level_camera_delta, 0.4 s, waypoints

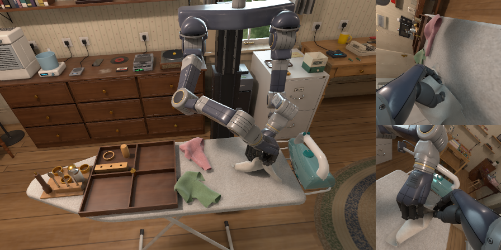R 255 658 585, 0 100 7, 99 0 11, 0, tips 17 44 125, 22 56 126, 4 50 125, -13 47 122, -28 49 109. L 264 738 645, 4 88 -47, 100 -4 0, 21, tips 16 -30 123, 21 -64 125, 4 -66 124, -13 -63 122, -28 -65 109. Base. Camera 1649, -3 64 77, 100 5 0

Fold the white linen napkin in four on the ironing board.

R500500500500500500501t501523490i498487495m500495497r500500500l500500501 L500502500500500500504t500503501i500499500m500500501r500502500l500502500 B500500500
